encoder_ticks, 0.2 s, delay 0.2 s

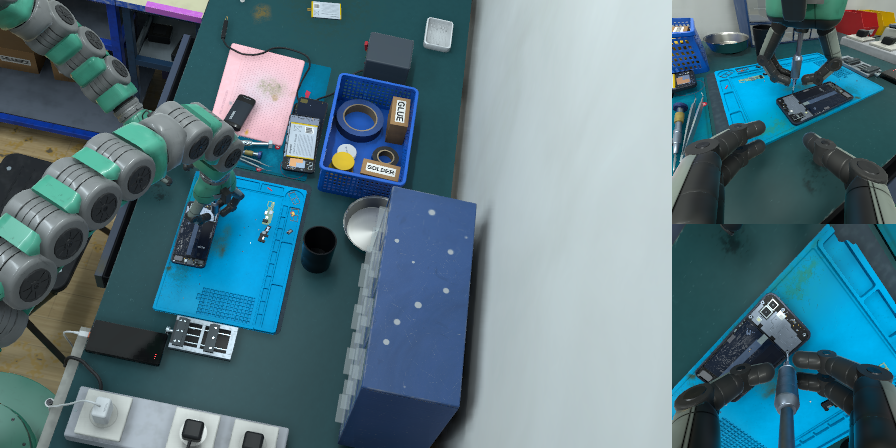R joints -14 21 -12 10 11 25 11, 665 159 40, -2 -1 -100, 92 39 -2, 17, tips 0 -18 129, 12 16 130, -12 16 130. L joints 17 15 30 26 21 14 -43, 611 279 51, 47 -72 -51, -84 -54 0, 40, tips 0 29 145, 12 -28 146, -12 -28 147. Camera 455 -762 1531, 26 48 -84, 95 -29 13
1884,2289,1908,2161,2172,2337,2169,17,0,-18,129,12,16,130,-12,16,130,2242,2218,2386,2348,2288,2213,1557,40,0,29,145,12,-28,146,-12,-28,147

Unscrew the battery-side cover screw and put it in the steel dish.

1840,2289,1939,2167,2151,2331,2546,17,0,-17,130,12,16,131,-12,17,130,2241,2218,2386,2348,2288,2213,1557,40,0,29,145,12,-28,146,-12,-28,147
